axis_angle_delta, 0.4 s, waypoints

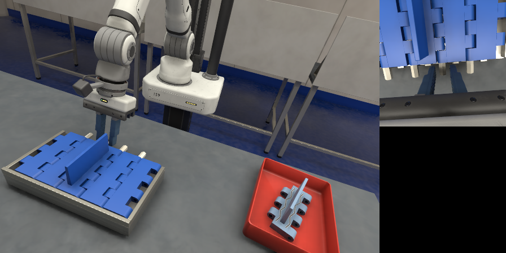R 606 -19 49, 20 -3 -98, -8 -100 1, 25. Camera 1004 236 414, -83 -11 -55, -23 96 16

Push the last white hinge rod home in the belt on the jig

position: -1.5 0.2 1.3
